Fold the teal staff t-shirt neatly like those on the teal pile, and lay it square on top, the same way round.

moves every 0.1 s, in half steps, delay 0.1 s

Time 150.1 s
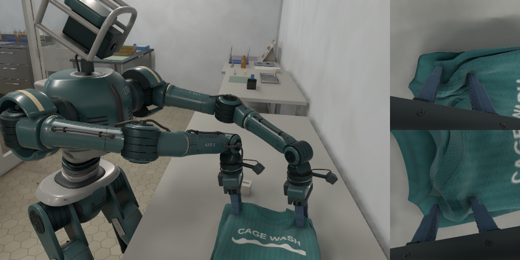C522 R537644455519598490476494403054e470571416 L584644442517598489449499414047e530578508

R501500506500500500506 L503500506498500502505
R501502506 L503500504
R501500506498500500505 L503502504500500500505
R501500506 L501502504
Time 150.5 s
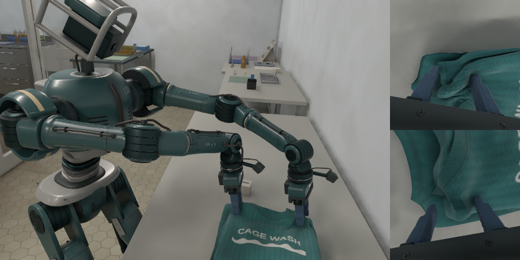C522 R537644457519598489476494403065e471571417 L585644444517598488449498414057e531579509

R501500506500500500506 L501500504498500500506
R501502506500500500500 L503500504
R501502506500500500505 L503500506500500502505
R501500504 L503500506500500502500
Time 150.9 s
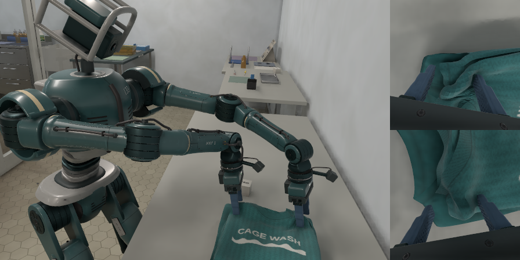C522 R538644458519598489476494403075e471571418 L585645444517598487449498414067e531579510

R501500504 L503500504
R501500504
hold
hold
